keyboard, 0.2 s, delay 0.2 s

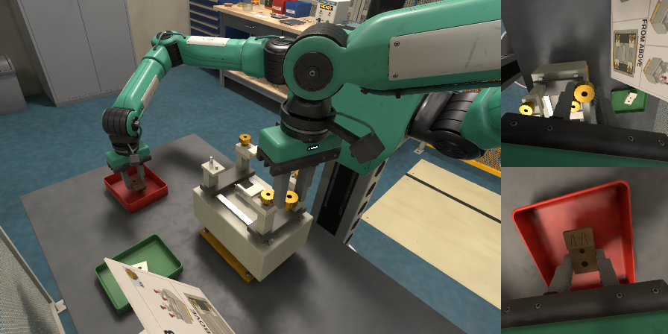R -314 594 662, 0 100 0, -73 0 -68, 33. L 85 303 325, 0 100 0, -89 0 -46, 29. Base. Camera 631, 4 61 79, 100 -7 0

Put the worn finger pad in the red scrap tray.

R> f6 s1 x10 L> x29
